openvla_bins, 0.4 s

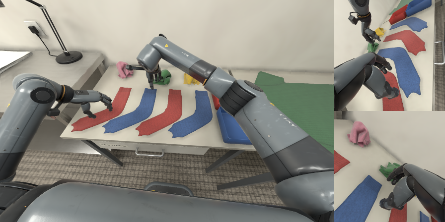R -78 -161 647, 1 62 78, 7 -78 62, 55, tips 17 11 124, 27 83 125, 6 83 125, -16 83 121. L -302 3 519, 0 61 79, -75 52 -41, 55, tips 17 -11 124, 27 -83 125, 6 -83 125, -16 -82 121. Base. Head 6 52. Camera 1314, 0 -62 -79

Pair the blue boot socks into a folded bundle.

108 133 164 128 128 128 108 127 131 128 128 122 128 128 125 128 128 123 128 139 158 148 128 149 155 108 128 125 128 128 134 128 128 131 128 128 133 128 128 128 128 128 128
